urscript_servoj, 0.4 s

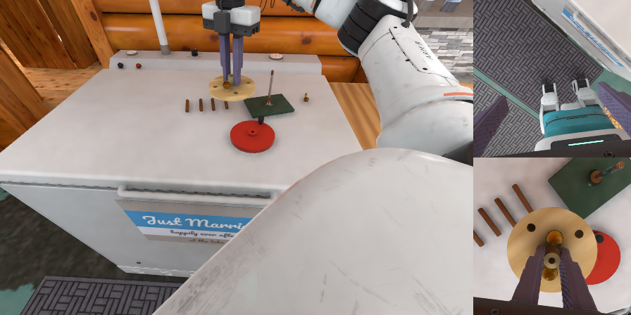R joints 106 54 -88 68 -87 107 91, 520 -431 139, 0 0 -100, -97 -22 0, 21. L joints 153 8 -110 58 -32 115 -128, 367 65 411, 0 0 -100, 0 -100 0, 128. Torso joints 401. Base. Head -45 47. Camera 126 -56 398, 48 -48 -73, -71 -71 0
servoj([1.8512, 0.9510, -1.5428, 1.1902, -1.5153, 1.8726, 1.5956]) # right
rq_move(213) # right
servoj([2.6674, 0.1450, -1.9244, 1.0195, -0.5510, 2.0144, -2.2280]) # left
rq_move(0) # left
set_torso([0.401])
set_base([0.000, 0.000, 0.0000])
set_head([-0.7846, 0.8186])

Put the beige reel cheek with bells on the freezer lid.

servoj([1.7211, 0.8497, -1.5447, 1.2868, -1.5107, 1.7327, 1.7893]) # right
rq_move(255) # right
servoj([2.6680, 0.1464, -1.9243, 1.0219, -0.5508, 2.0133, -2.2272]) # left
set_base([0.000, 0.000, 0.0004])
set_head([-0.7821, 0.8180])
